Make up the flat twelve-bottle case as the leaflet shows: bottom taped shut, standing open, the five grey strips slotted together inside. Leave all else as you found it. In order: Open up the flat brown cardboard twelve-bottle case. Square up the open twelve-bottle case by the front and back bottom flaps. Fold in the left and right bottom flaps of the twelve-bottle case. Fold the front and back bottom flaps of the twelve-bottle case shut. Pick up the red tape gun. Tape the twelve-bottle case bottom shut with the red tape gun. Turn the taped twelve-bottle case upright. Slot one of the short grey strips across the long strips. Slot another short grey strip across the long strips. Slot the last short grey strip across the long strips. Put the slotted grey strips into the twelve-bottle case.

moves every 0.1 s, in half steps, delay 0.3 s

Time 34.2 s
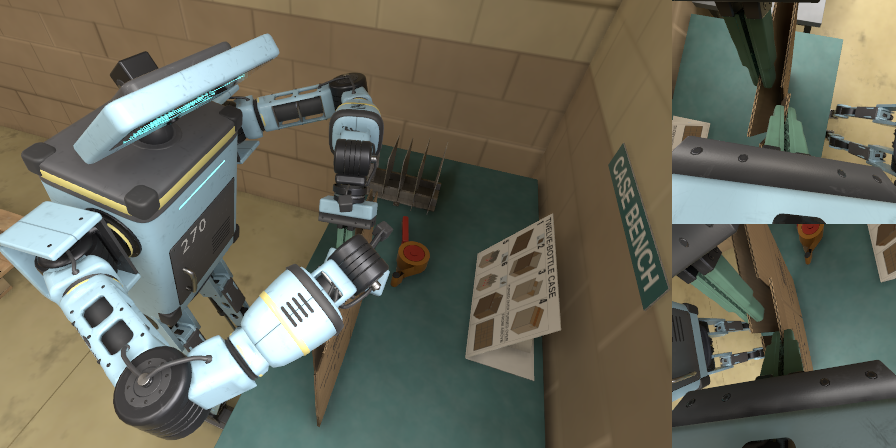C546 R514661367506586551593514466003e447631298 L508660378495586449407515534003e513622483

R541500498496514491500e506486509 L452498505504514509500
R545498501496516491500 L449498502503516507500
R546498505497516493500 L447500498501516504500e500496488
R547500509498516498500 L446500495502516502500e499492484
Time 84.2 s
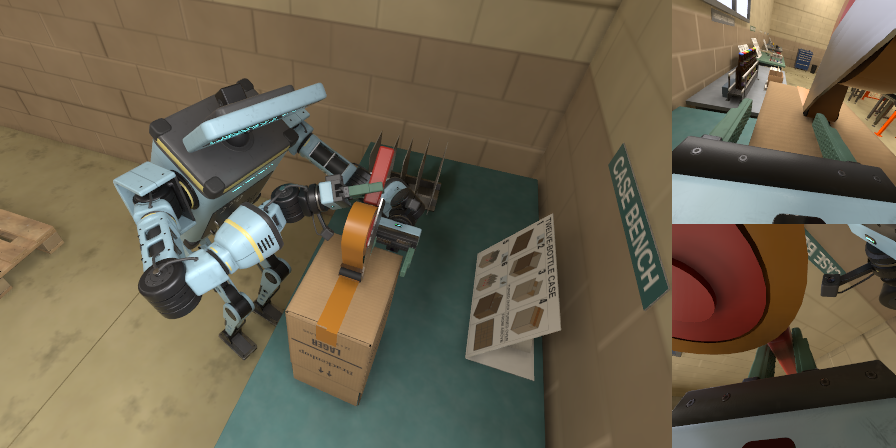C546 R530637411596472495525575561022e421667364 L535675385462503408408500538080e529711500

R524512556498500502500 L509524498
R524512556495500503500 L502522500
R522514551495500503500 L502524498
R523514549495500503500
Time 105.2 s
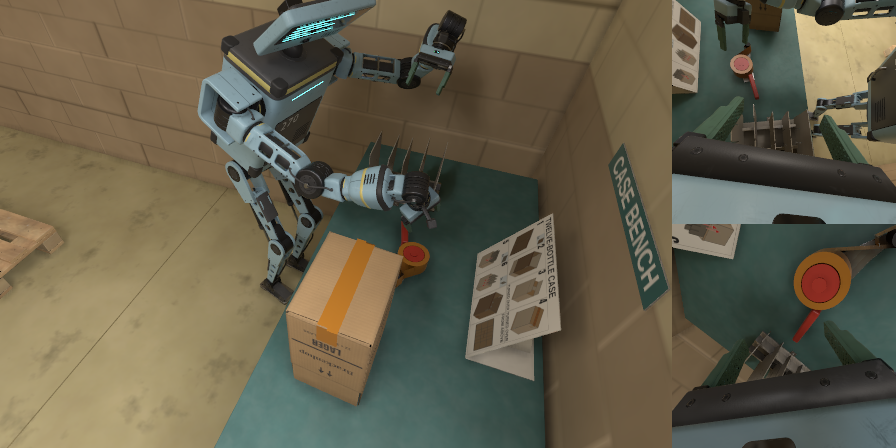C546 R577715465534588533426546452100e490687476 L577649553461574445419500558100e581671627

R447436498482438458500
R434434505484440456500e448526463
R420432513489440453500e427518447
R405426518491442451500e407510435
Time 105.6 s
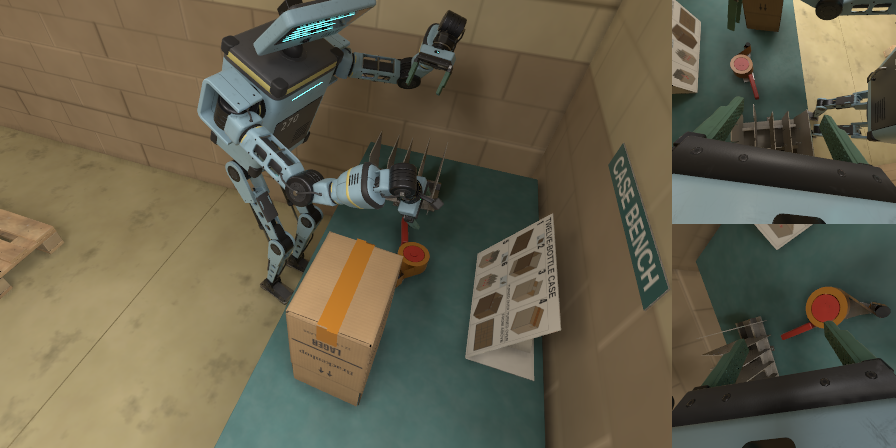C546 R571700460546581536474551418100e483690469 L577649553461574445419500558100e581671627

R396424522491448451500e409508445
R391428527493452454500e413510456
R388428533492454456500e419508468
R384434540490456459500e418504472
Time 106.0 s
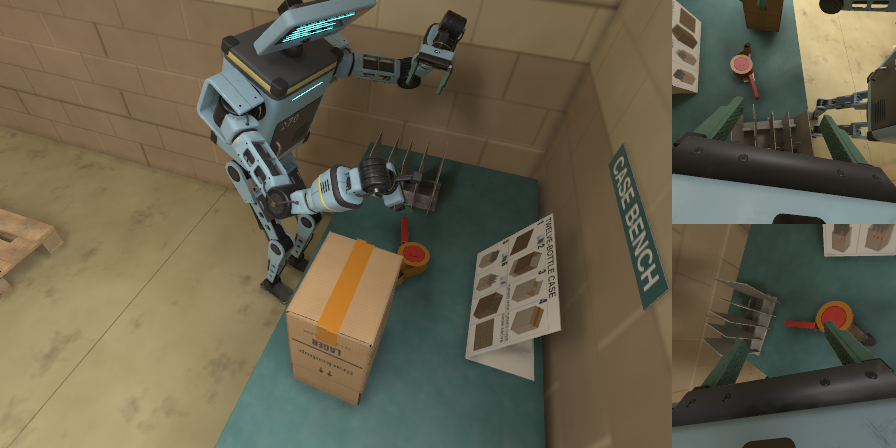C546 R554685463553568550530541414100e467694458 L577649553461574445419500558100e581670627

R387442545487460463500e431504480
R406458541489468471500e455510491
R435472532494476480500e465502493
R466486516498486489500e477496493
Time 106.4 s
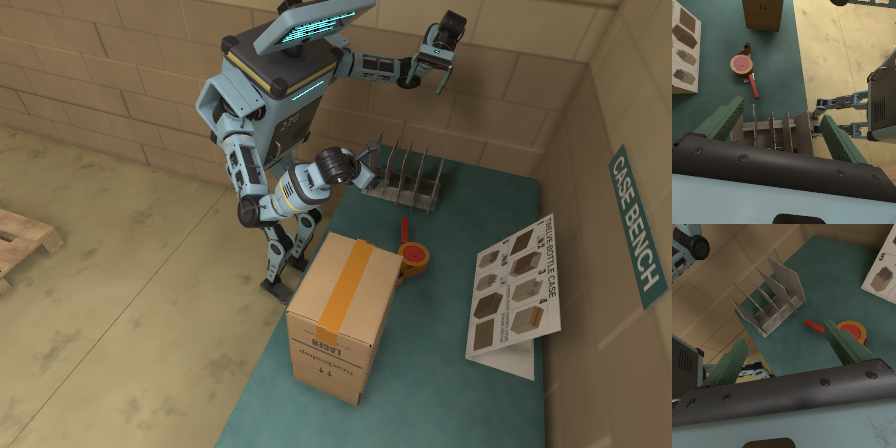C546 R529669470554554564568517429100e448696450 L577649553461574445419500558100e581670627

hold
hold
R502500500
hold
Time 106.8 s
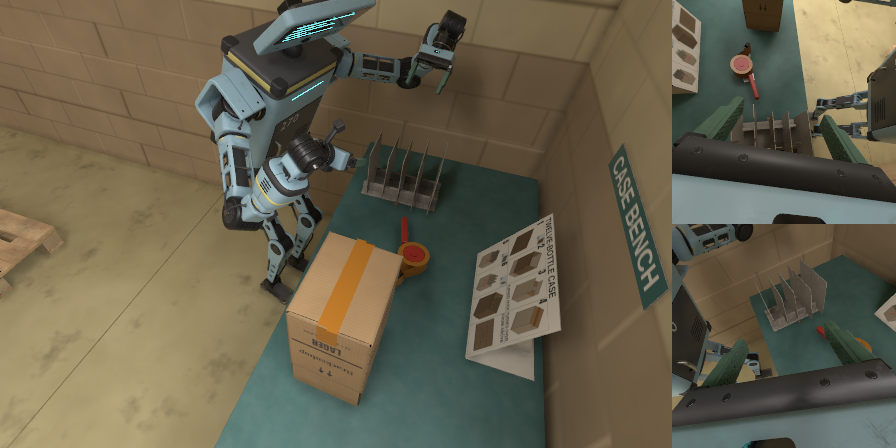C546 R514663477551550570581500442100e440696448 L577649553461574445419500558100e581670627

hold
hold
B500498500
B501496501
B502493502
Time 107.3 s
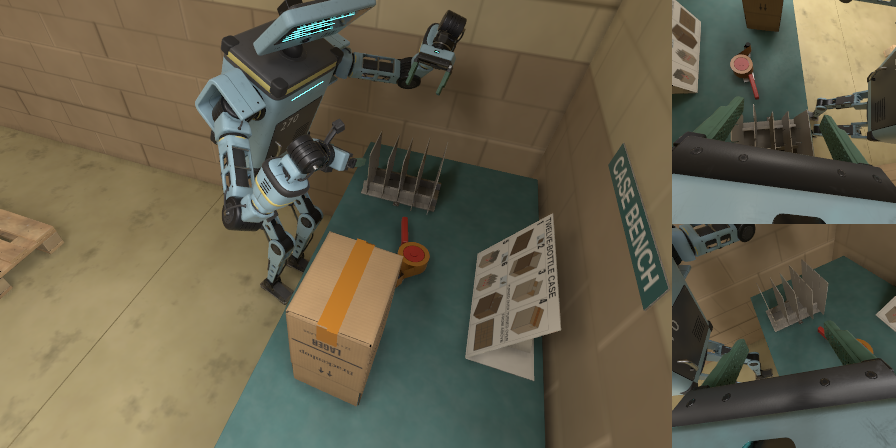C546 R514663477550550571581501442100e440697448 L577649553461574445419500558100e581670627

B502491502
B502489502
B503488502
B503486503
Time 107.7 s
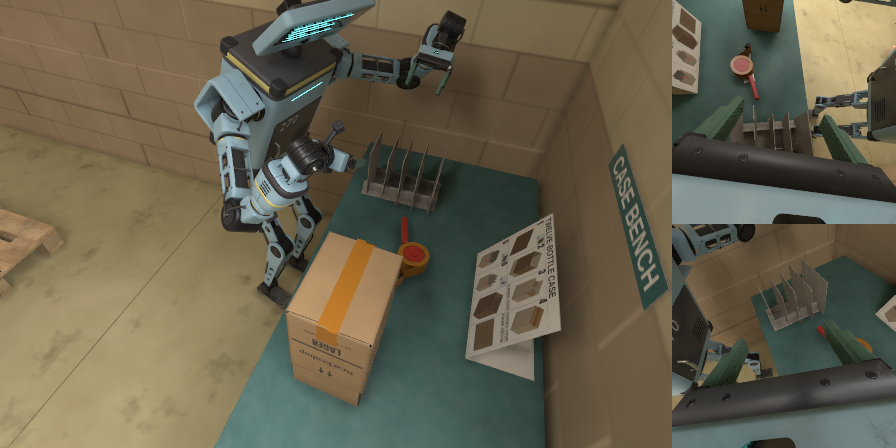C546 R513663475550550571582501442100e440697446 L577649552461574445418500558100e580670626

R500500500 B504484503
B504482504
B504480504
B505477505
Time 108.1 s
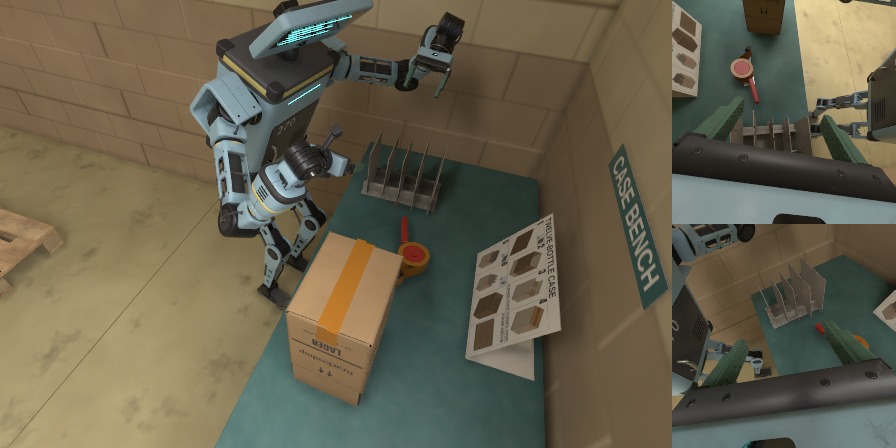C546 R512663470549550571582501443100e438697441 L575649548461574444418500557100e578670622

B506476505
B506475505
B506473505
B506471506
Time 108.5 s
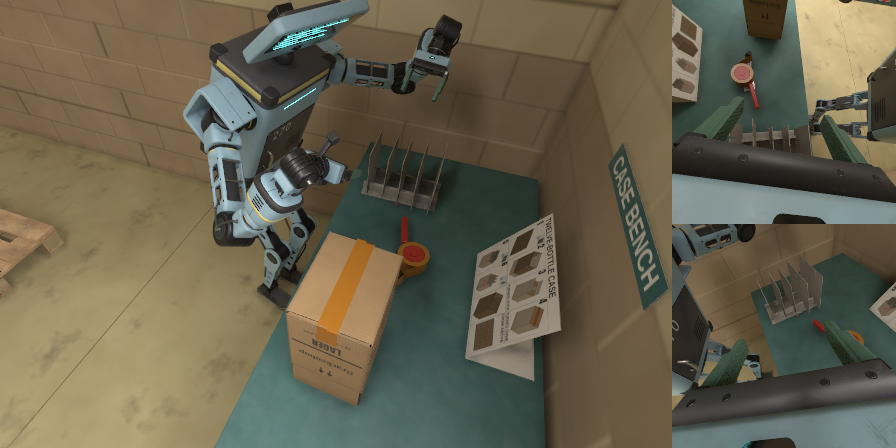C546 R509663462548550572583501444100e437697433 L571649540462574444417500556100e573670615

B506470506
B507469506
B508467507
B508466507
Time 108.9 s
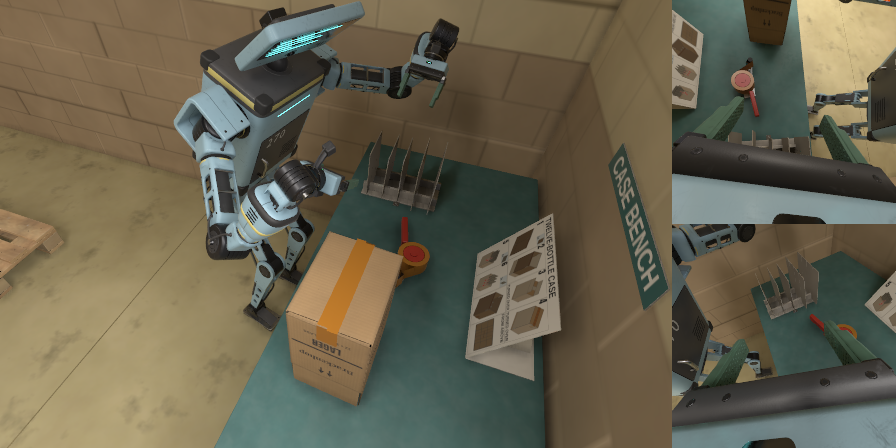C546 R507663452547550573584501445100e434697421 L567649531463574443416500555100e568670606

B508465507
B508464507
B508463508
B508463508
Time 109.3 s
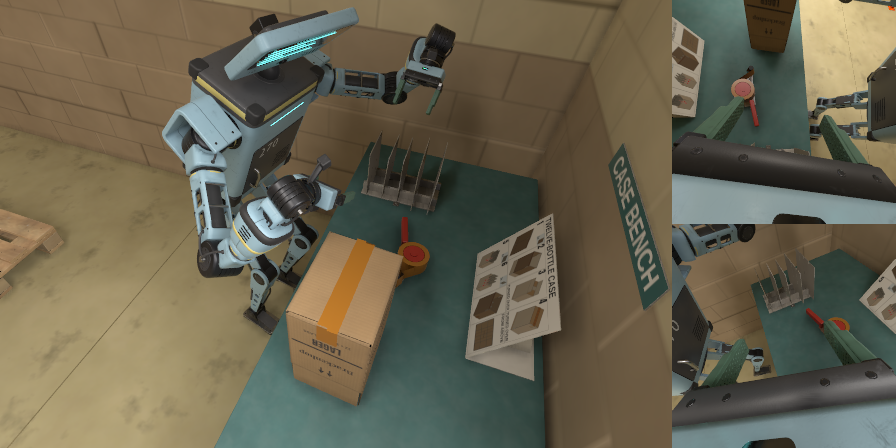C546 R503663437545550574585501447100e431697403 L562649518464574442415500553100e560670591

B509462508
B509461508
B509461508
B509461508
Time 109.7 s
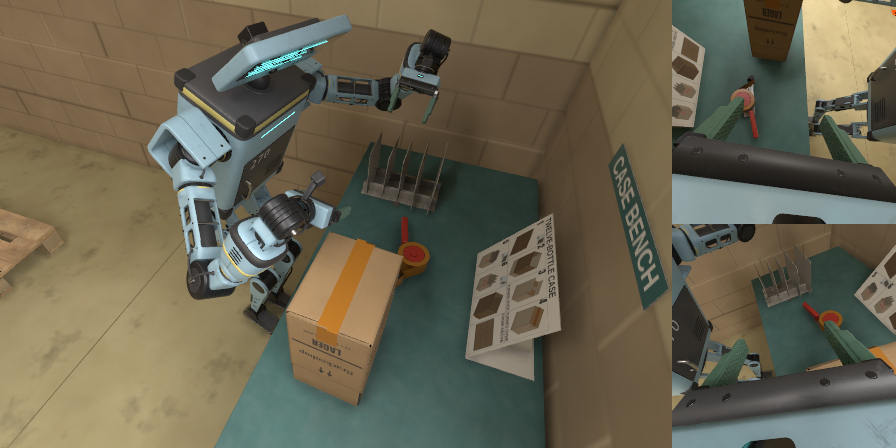C546 R500663424544550575586501449100e430697391 L557649506466574442414500551100e555670582

B509460508
B509460508
B509460508
B509460508
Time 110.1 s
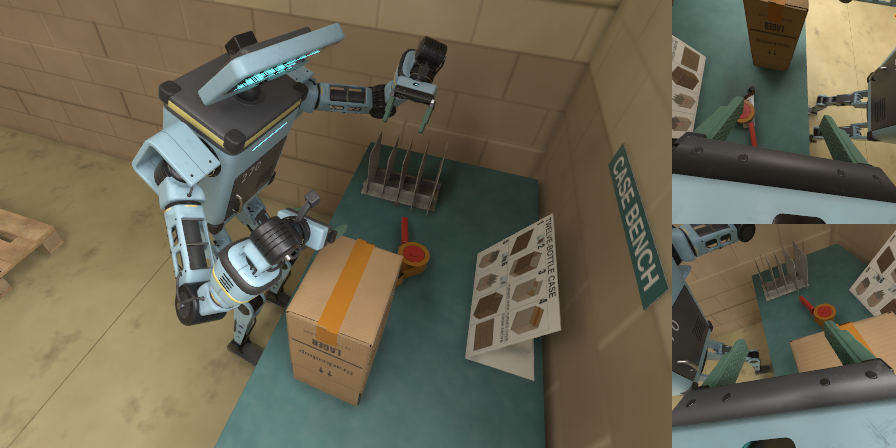C546 R498663409542550576587501451100e428697374 L552649492467574441413500549100e548670568

B509461508
B509461508
B509461508
B508462508
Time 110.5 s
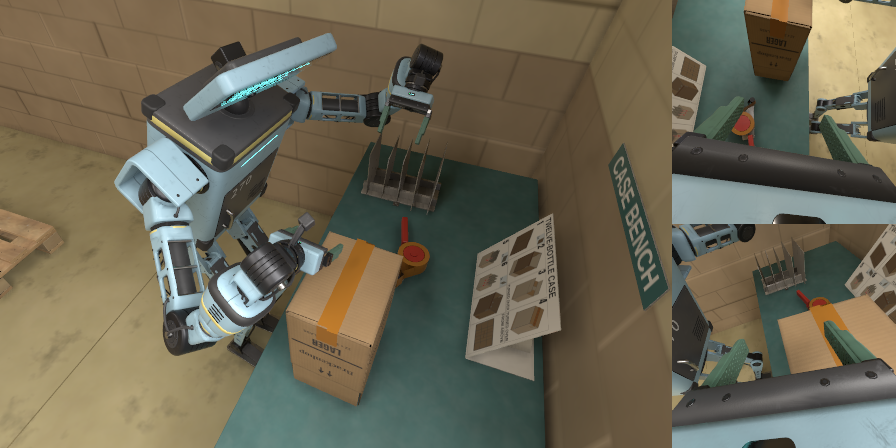C546 R495663393540550577589501454100e426697357 L547649478469574440411500546100e542670553

B508463508
B508464508
B508464507
B508465507
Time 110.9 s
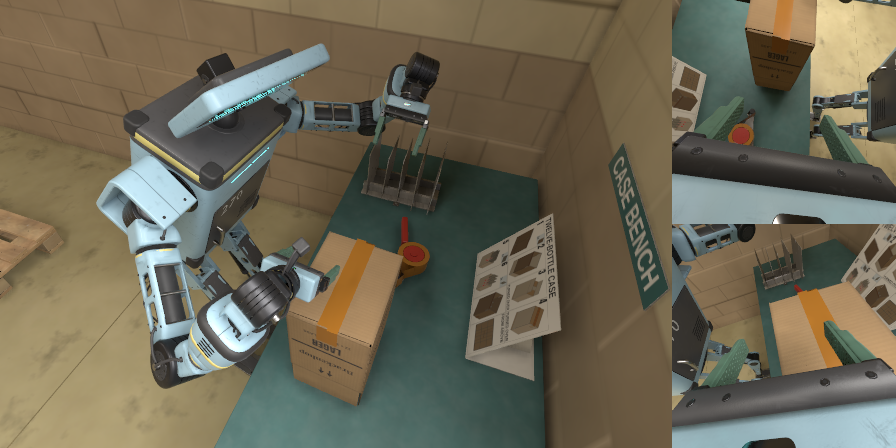C546 R493663378538550578590501456100e424697340 L543649464470574439410500544100e535670539

B508467507
B508468507
B507468506
B506470506
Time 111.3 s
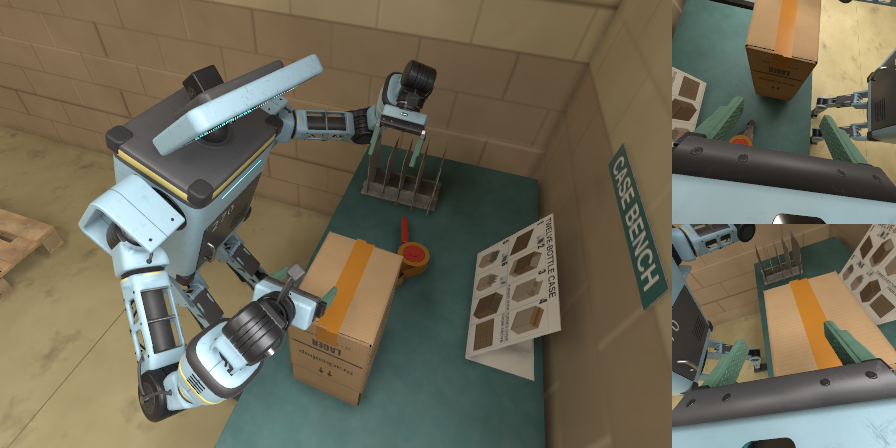C546 R491663363536550579591501458100e424697321 L539649450472574439409500542100e529670523

B506472506
B506473506
B506474505
B505477505
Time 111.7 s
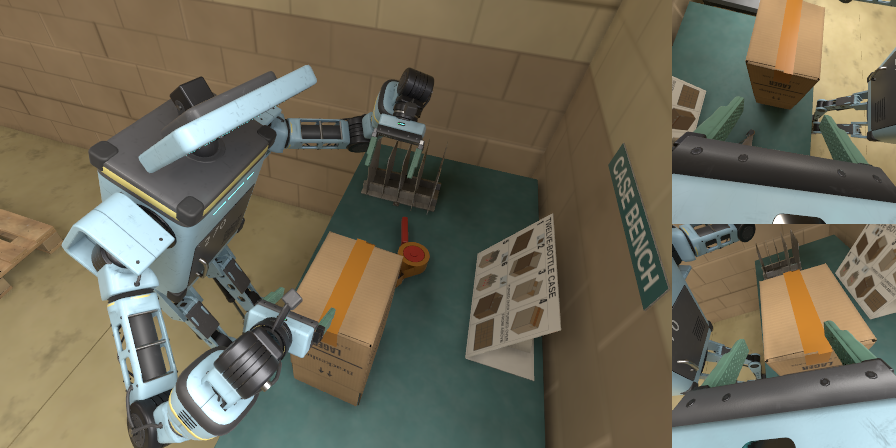C546 R490663352535550579591501460100e423697311 L537649440473574438409500540100e526670514

B505479504
R500498502498500500500 B505480504
B504481504
B503484503
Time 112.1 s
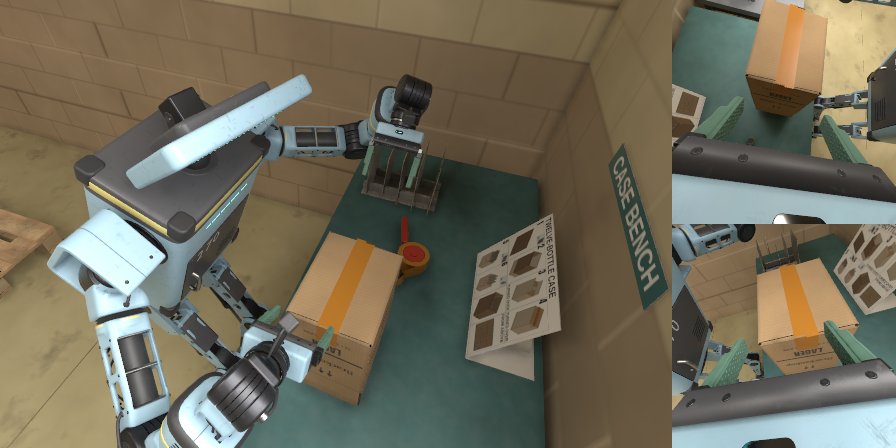C546 R489663342533550580592501461100e423697300 L535649431474574438408500539100e522670505

B503486503
B503488503
B502490502
B502492501
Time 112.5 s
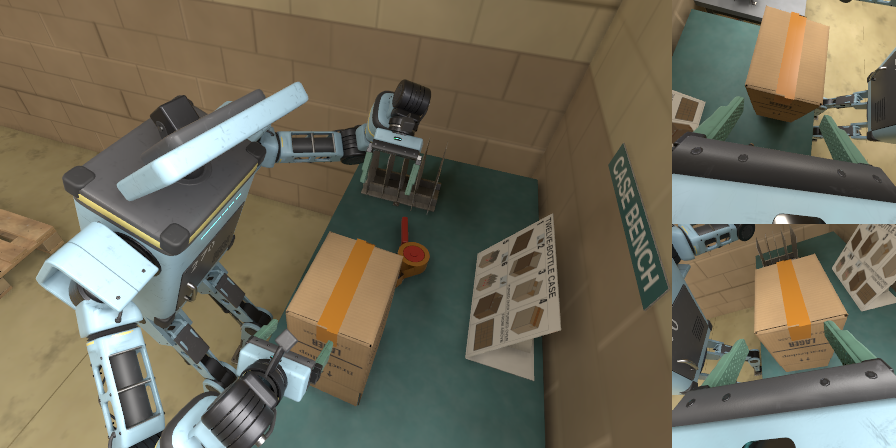C546 R488663335533550580592500462100e423696292 L533649425474574438407500538100e520670498

B501494501
B501496501
hold
hold
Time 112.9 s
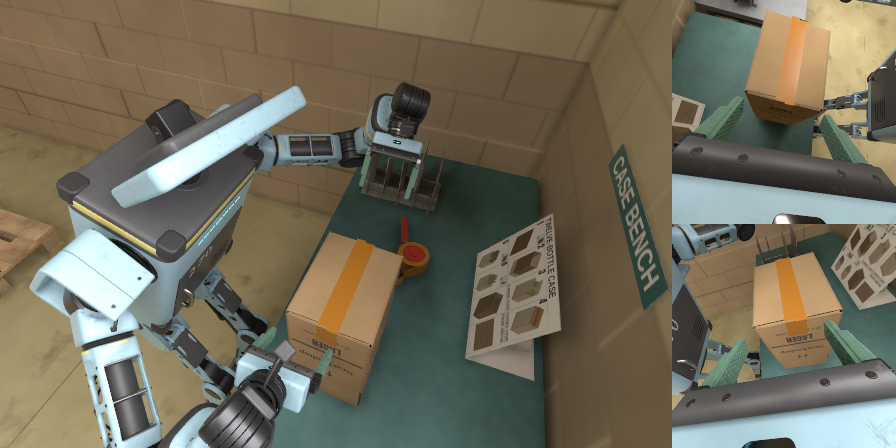C546 R488663332532550580593500463100e423696287 L532649421475574437407500537100e519670494

hold
L500500500
hold
hold
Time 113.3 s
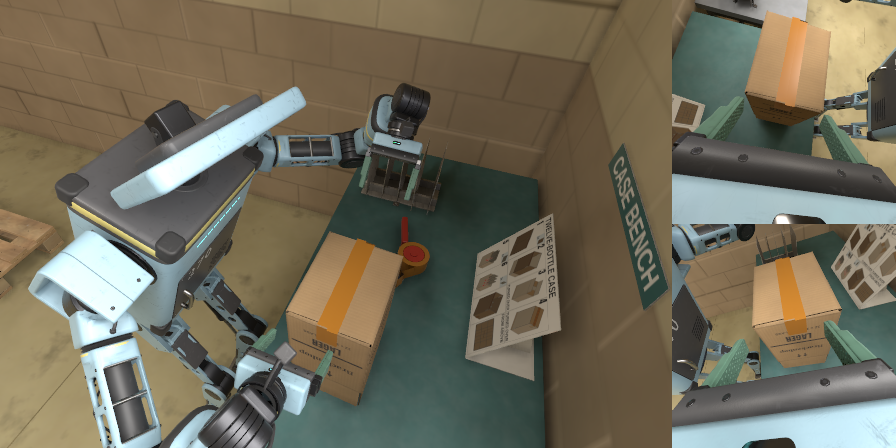C546 R489663331532550580593500463100e423696286 L532649421475574437407500537100e518670493

hold
R509522506509496498500 L498522500491500504500e488516530
R520550512518490493500 L496548499480500508500e472534562
R529578520526488491500 L496576501471500513500e456566569
R530594524533490488500 L493590503462500515500
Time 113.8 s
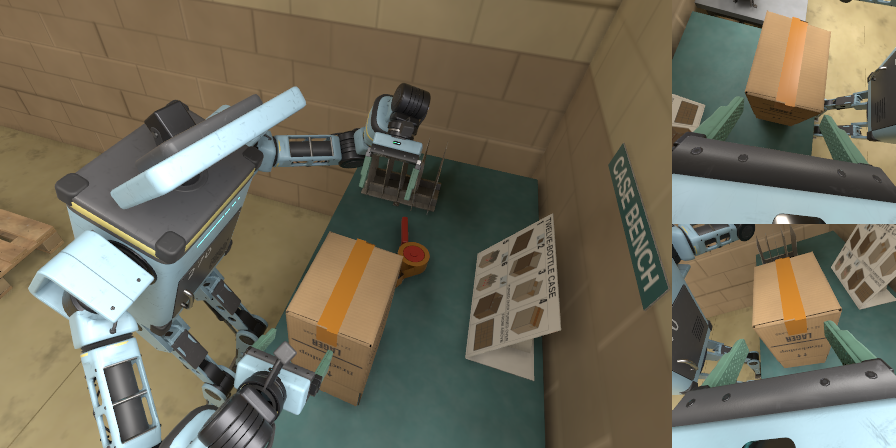C546 R489665332532548582593500464100e423698287 L532651421474572435407500537100e517672496

R528606524535496489500 L492600500460500517500
R522608521533500488500 L490596500460500517500
R514612521531506488500 L489598502460500517500
R510614522527510489500 L491600502458500518500
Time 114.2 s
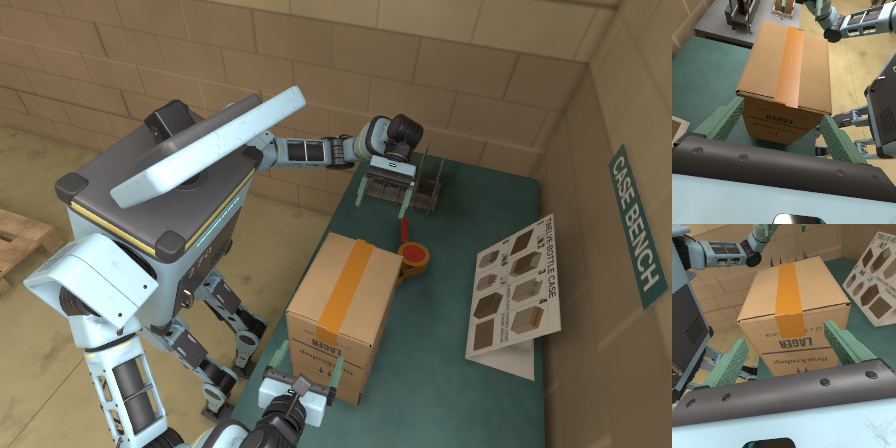C546 R495682336528529592596500471100e420711296 L531667421468553421407500537100e509684506

R505598517520512494500 L491602502458502518500
R502572513515510497500 L491602502460502517500
R498540508509506498500 L489594492471500513500
R499516504 L486584479482500509500
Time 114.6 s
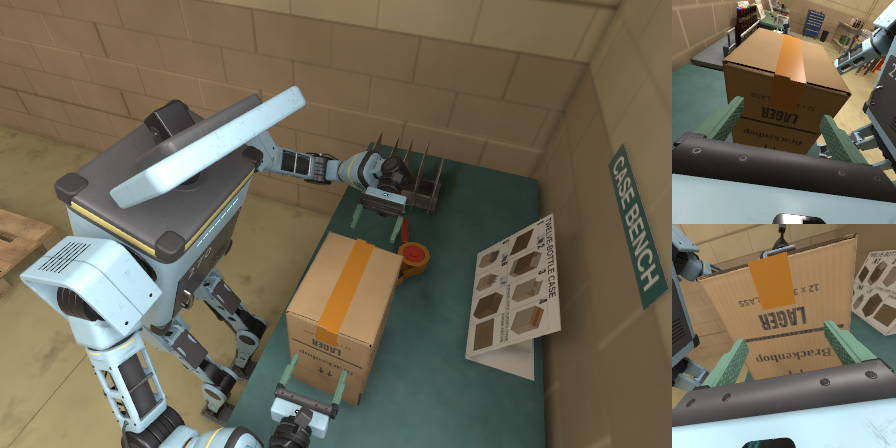C546 R498706341534505594594499466100e411727311 L530689421464521409407500537100e493705512

R500502500 L487564475
L490546478
L494524487
L497508495500500500500
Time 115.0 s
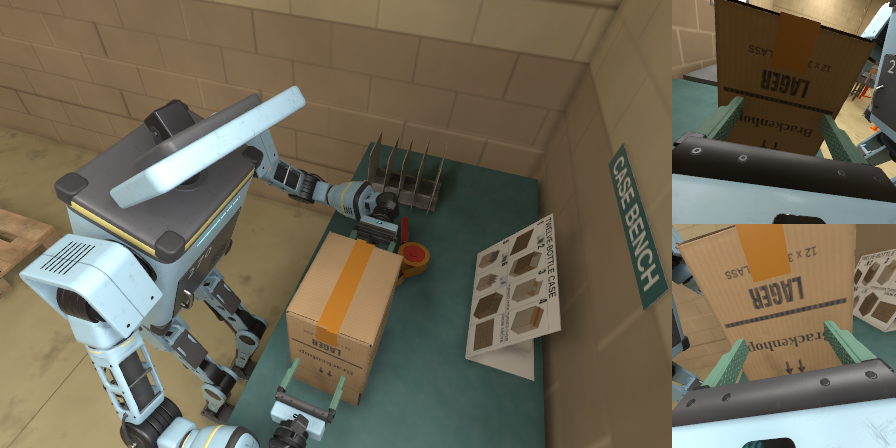C546 R498714342537499593593500463100e406731318 L527708419463500407407500537100e480720505

hold
L500500500
L500500498
R505502515 L496502487
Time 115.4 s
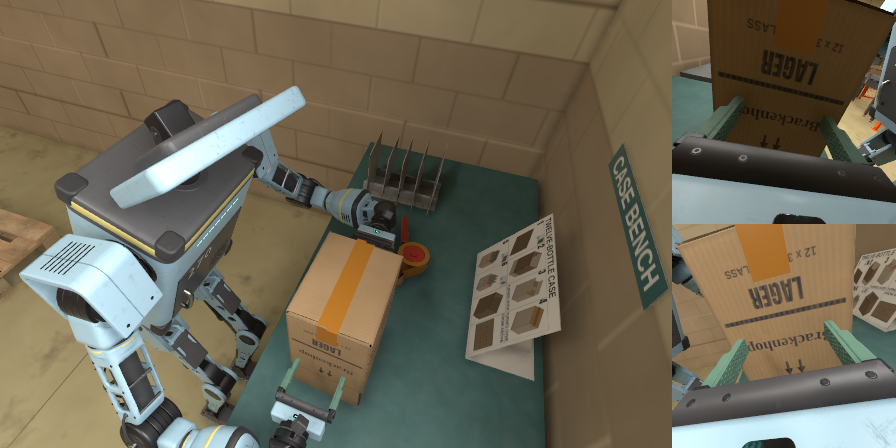C546 R498714342537500593593500463100e406731318 L526713416462500407407500538100e479723503

R511508535 L491504472500498500500
R513508537 L490504469
R511502529 L491502474
R508500520 L494500480
R505500517 L495498485e504500501
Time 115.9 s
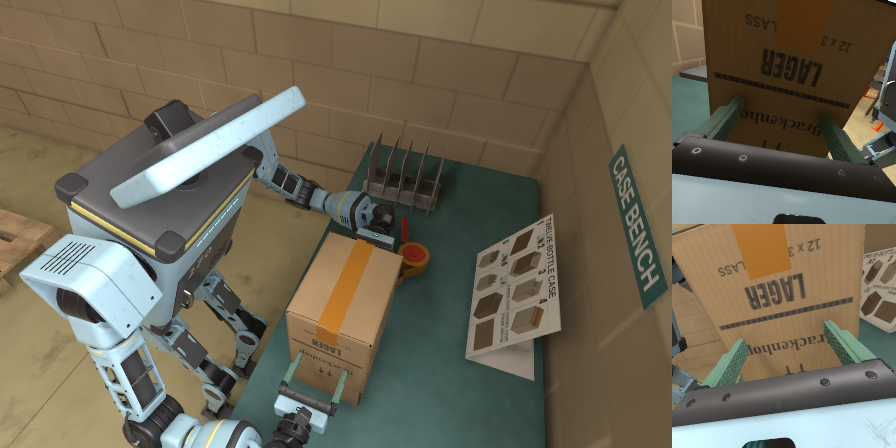C546 R499715347537500593593500463100e407732320 L525713412463500407407500537100e478724501

R503498517500496500500 L497496485
R502492519 L497492485
R500480518 L495480485
R500470518 L495470485
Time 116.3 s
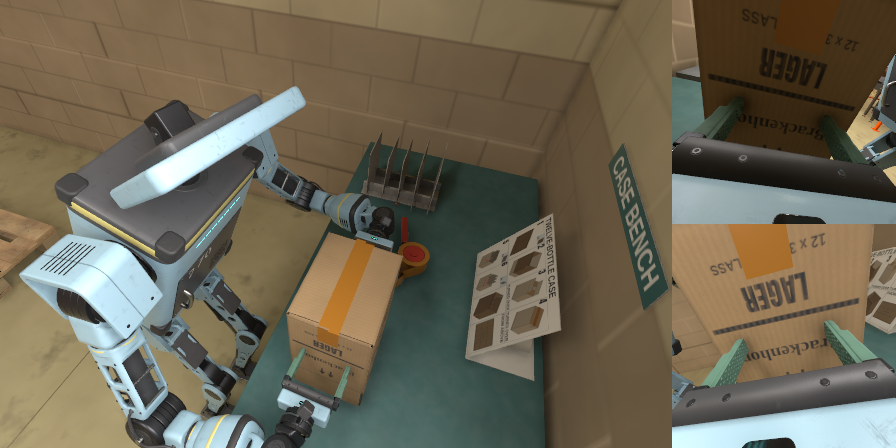C546 R501715349539500592592500461101e408733321 L524713410462500408408500538101e479724500

R500466518506496511500 L495464485506496511500
R500466518513496527500 L497466485511496527500
R502474519520496545500 L496476487518496544500
R502484519525496560500 L496486487525496560500
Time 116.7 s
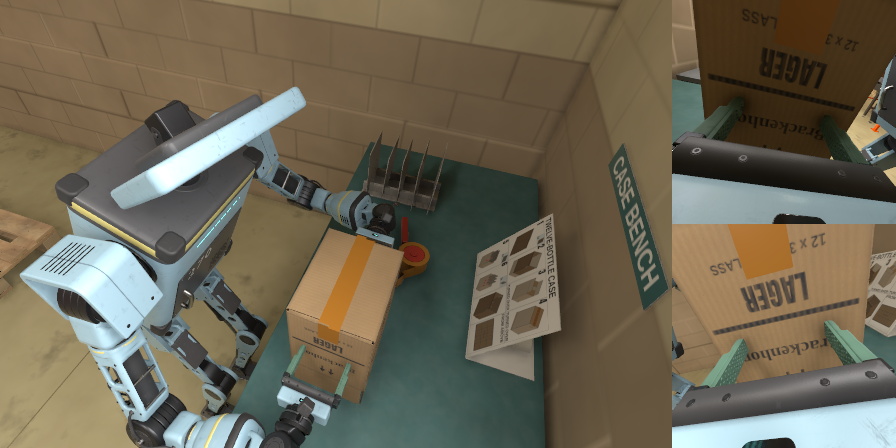C546 R501710349539500592592501461101e408732320 L524709410462500408408499538101e480723501

R500488520530496567500 L496490487530496567500
R500490520531496569500 L496492487529496569500e512480521
R500498522531498569500 L496502489531498569500
R502508523532498567500 L496514489532498567500
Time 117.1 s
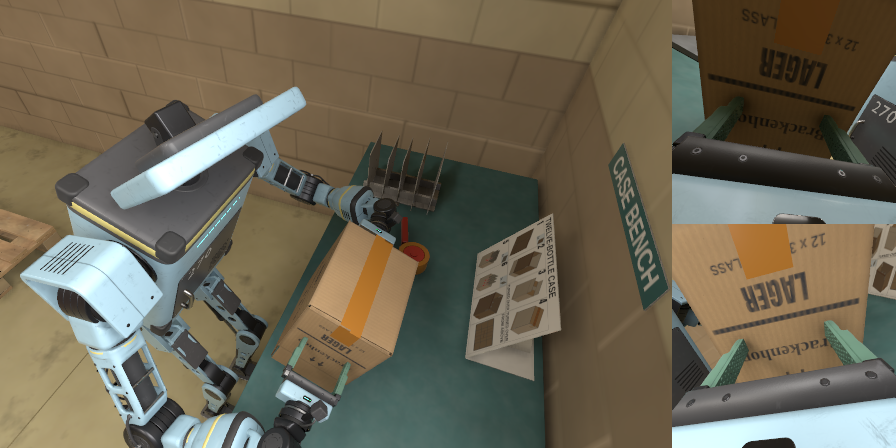C546 R501706349539501592584541464101e409731317 L524704410462500408416459535101e483720504

R502516523532498567500 L496522489532498567500
R502518523532498567500 L496528491533498568500
R502520523533498568500 L496528491533500568500
R504520523533500568500 L495530493534500566500e510482512
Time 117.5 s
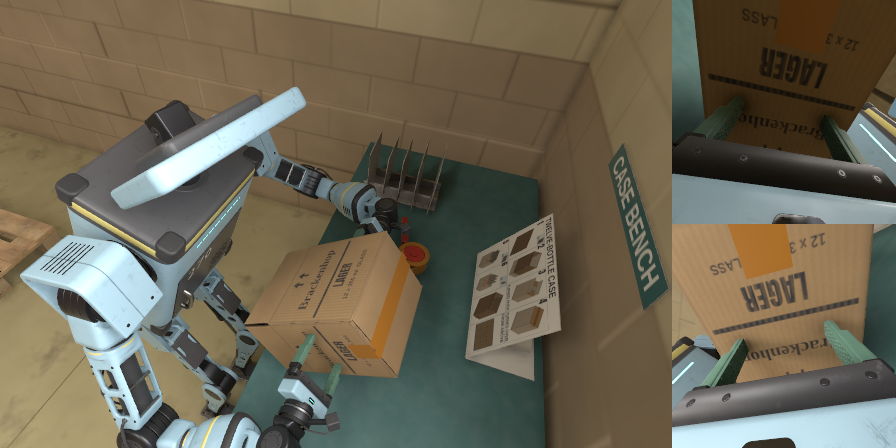C546 R501707350539501592550584478101e407730314 L525704411461499408450416522101e485716508

R503516525533500568500 L495526493534502566500e514478513
R503510525533502568500 L495522495536502566500
R503510527534502566500 L493520495536504566500
R503508525534502566500 L493520495536506566500
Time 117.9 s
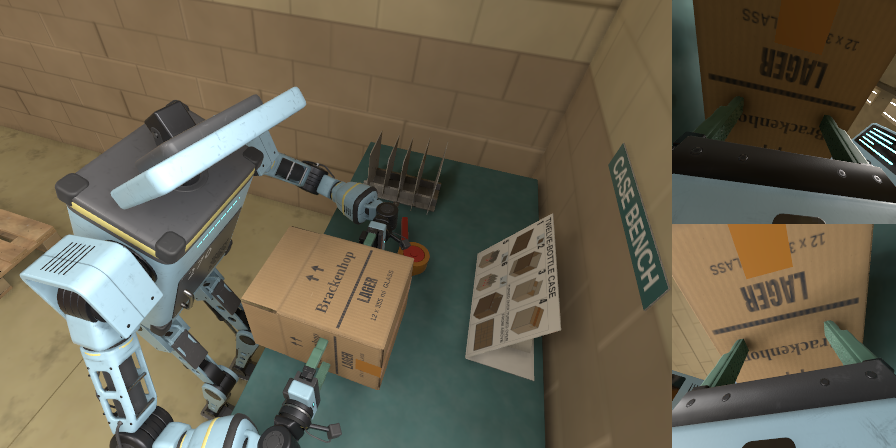C546 R500712351539502592500600498101e404729312 L526710412461498408500400502101e486713510

R505508525536504566500 L493518496536506566500
R505508527536504566500 L493518496536506566500
R505514527536504566500 L493524496536508566500
R507522528536506566500 L492532498536508566500
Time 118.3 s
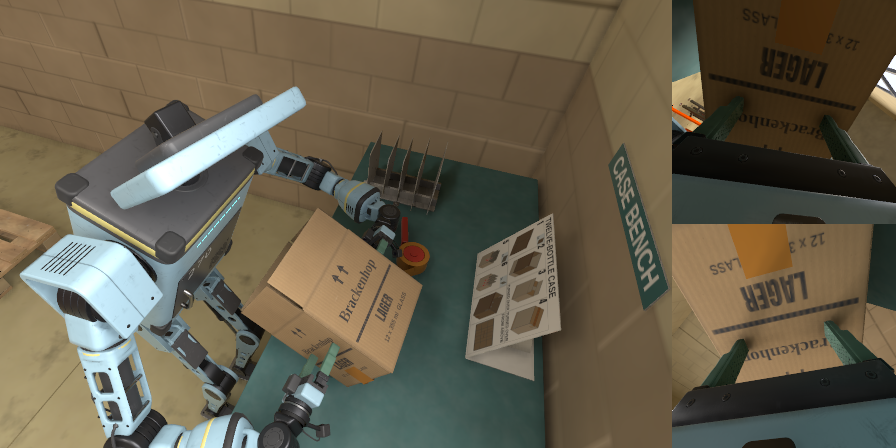C546 R500715354540502592450585520101e402728310 L527713414460498408550415481101e489709512

R507530528536506566500 L492538498536508566500
R507534528536506566500 L492540498534510566500e509504484
R507530526530506555500 L490534498530510555500e502514478
R508522522522506541500 L489526496522508541500e500516480
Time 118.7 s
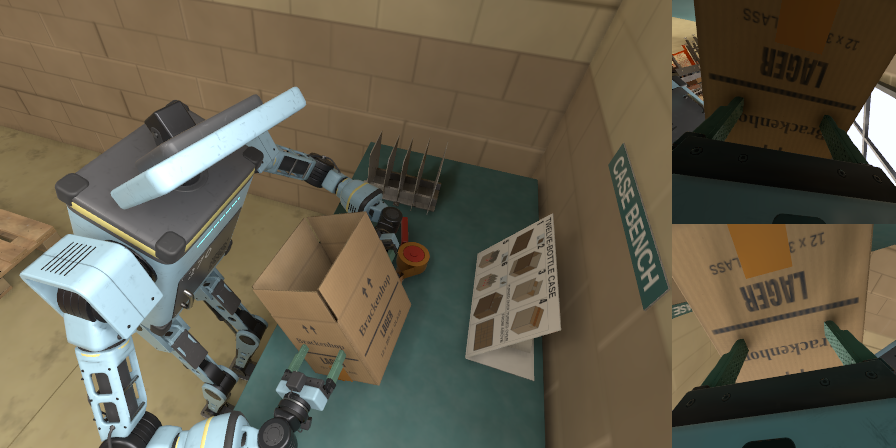C546 R500720357542501591417542537101e400727309 L529718416459499409583458464101e491706513

R507522518514506523500 L485526491512508523500
R508530512 L484532487504508509500
R510526512 L484526487
R510518512 L484520489
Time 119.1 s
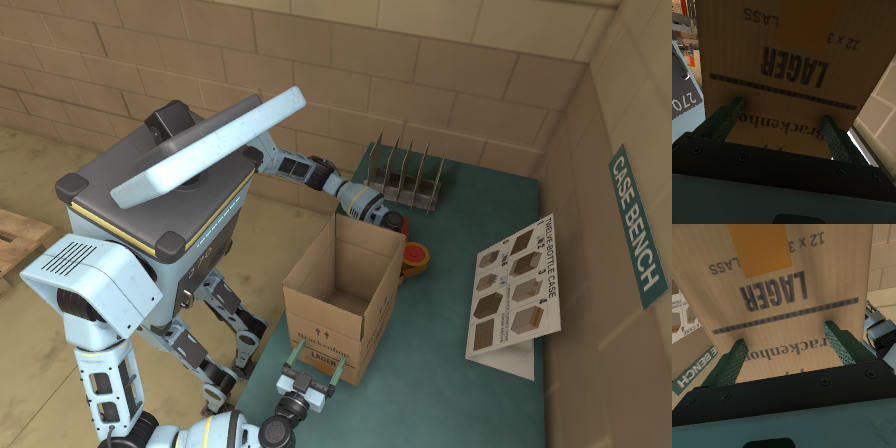C546 R499728360543500590410501543101e398728309 L530726418457500409590499457101e491708510

R508510512 L484512489
R508506510 L484508487
R505502503 L489504496
R500498492 L495500507
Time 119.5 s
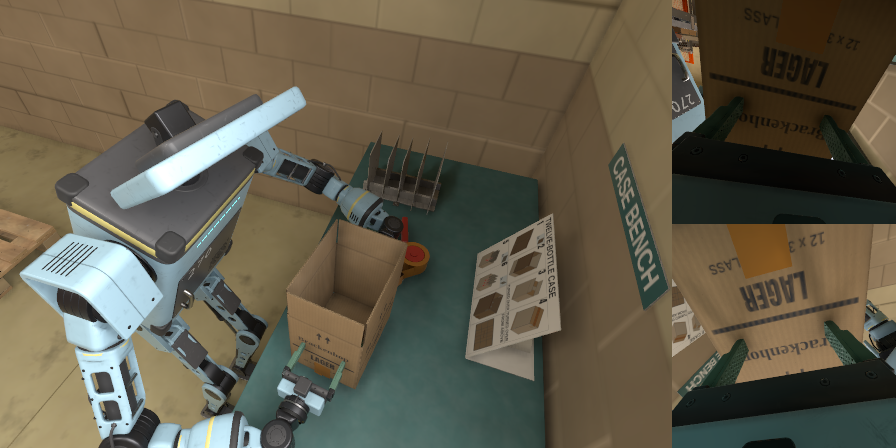C546 R499732360543500590410500543101e398729311 L530731418457500409591500457101e491710509

R491496474 L506496524
R481494460 L519492540
R478488457 L522488543
R482482466 L518482534
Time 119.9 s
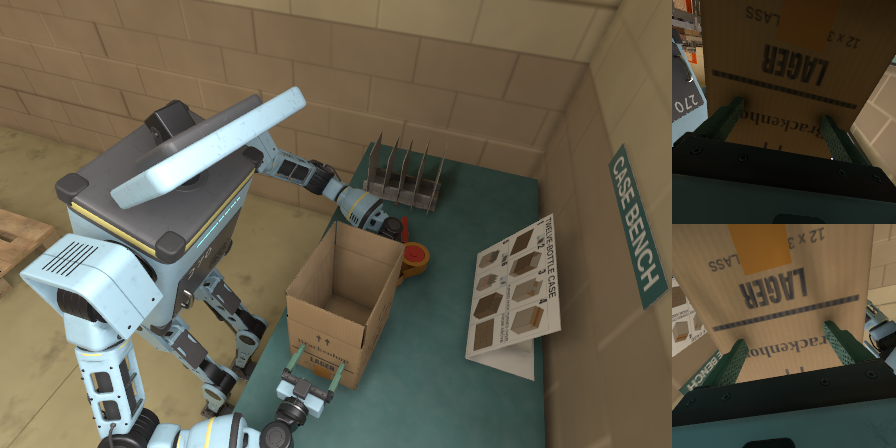C546 R499732358544500590410500544100e398729311 L530731419456500410590500456100e491710508

R490486480 L510486520
hold
hold
R483506495495500503460 L493504505503506486460
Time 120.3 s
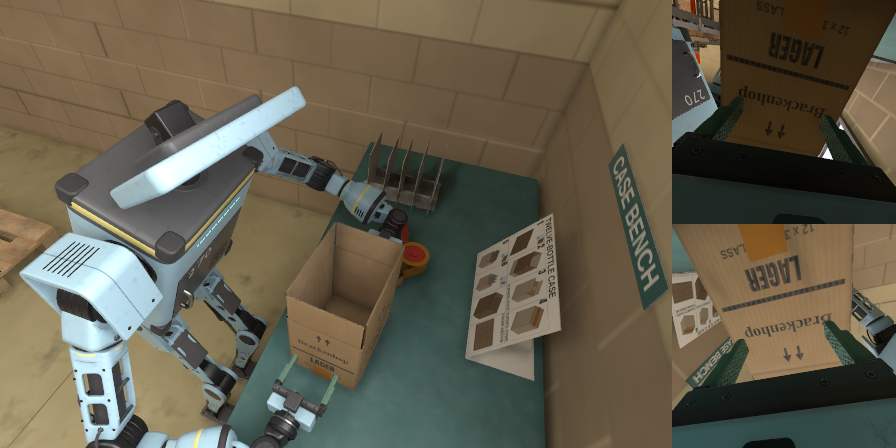C546 R495729350545500589411500545100e393727307 L534728427455500411589500455100e492708510

R462514486489500506500 L486510509504514468460
R441520480484500507500 L478516518505524452460
R425524475480500510500 L474522528508532440460
R418526474477500512500 L479524537508538436463
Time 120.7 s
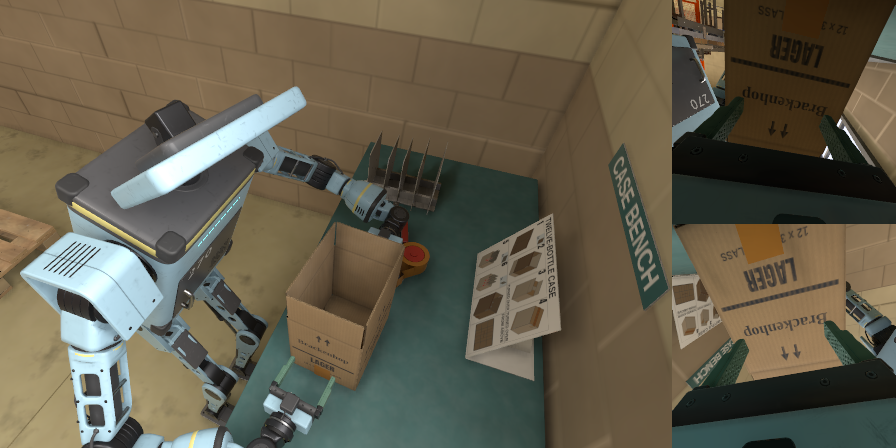C546 R492730349545503589411500545093e391726306 L533729428452505412587494452094e493707511

R418526472480498510500 L486524542506542438500
R418526472480498510500 L493524547508544440500e513468515
R418526474477500512500 L497522555507546442500e513466517
R418528474477500512500 L504518562509550445500
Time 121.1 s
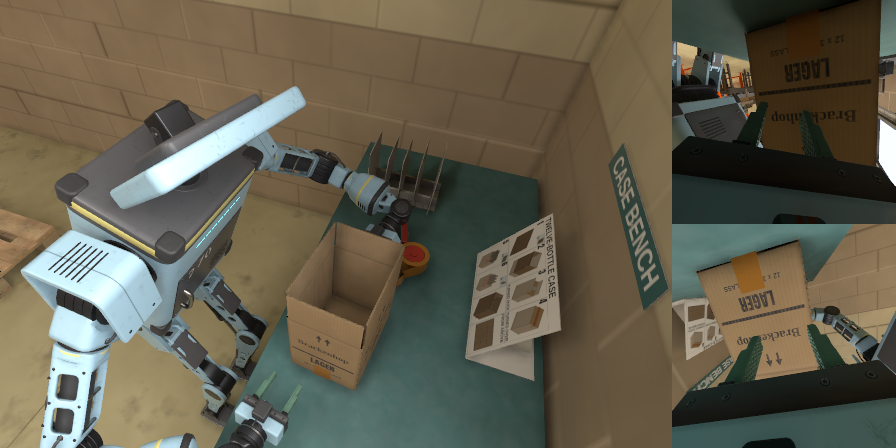C546 R473736342544522587411500545060e372715297 L528734436440538430557459429035e495701514

R418526472479498512500 L512516565510552447500
R416526471479500512500 L519512569510554449500
R416526471477500512500 L523508572511556453500
R416528471477498512500 L526498573509560455500
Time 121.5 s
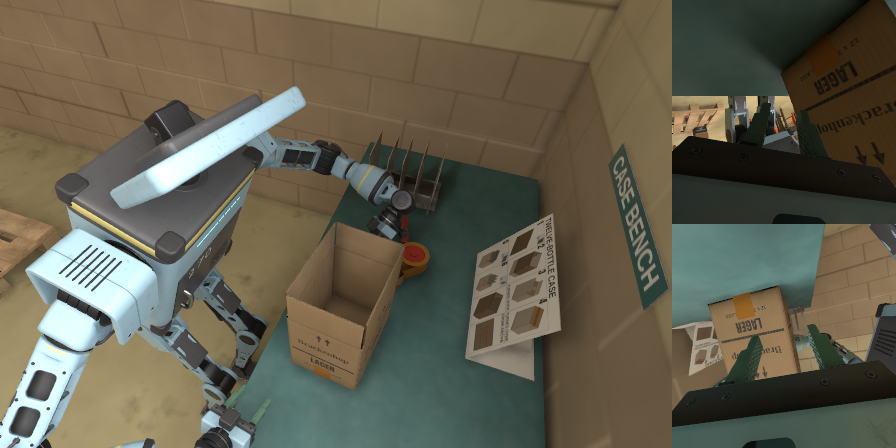C546 R457742337542538582411500545060e361705292 L528738447440565453514450414035e497695516

R418528470477498512500 L531490569506564458500
R416526469479500512500 L532486563503564464500
R414526471479500512500 L532480557498566469500
R416526471477500512500 L528478546491568474500
